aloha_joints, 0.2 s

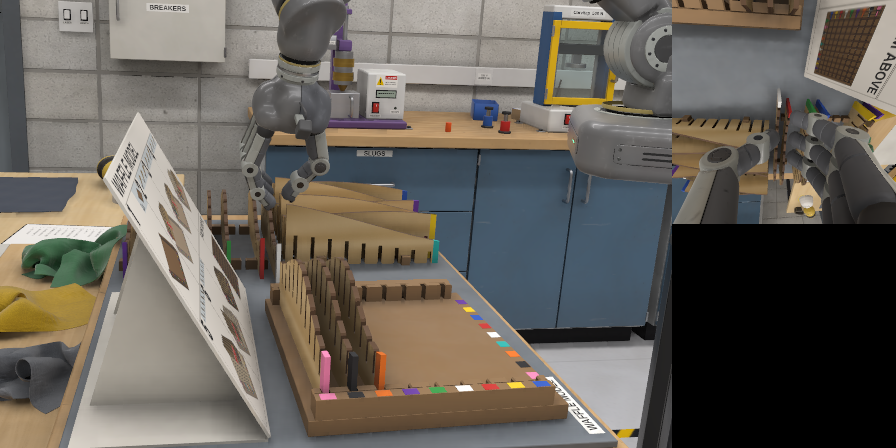R joints -14 39 24 98 -58 59 21, 597 236 161, 19 -22 -96, 91 41 9, 11, tips 0 -18 176, 30 16 178, 0 16 178, -30 16 178. Torso joints 863. Base. Camera 275 1353 428, 19 -94 -27, -98 -21 5
[-0.237, 0.676, 0.411, 1.718, -1.004, 1.034, 0.372, 0.07, 0.000, -0.018, 0.176, 0.030, 0.016, 0.178, 0.000, 0.016, 0.178, -0.030, 0.016, 0.178, 0.863, 0.000, 0.000, 0.000]

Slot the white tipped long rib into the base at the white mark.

[-0.176, 0.676, 0.387, 1.732, -1.036, 1.015, 0.340, 0.07, 0.000, -0.018, 0.176, 0.030, 0.016, 0.178, 0.000, 0.016, 0.178, -0.030, 0.015, 0.178, 0.863, 0.000, 0.000, 0.000]
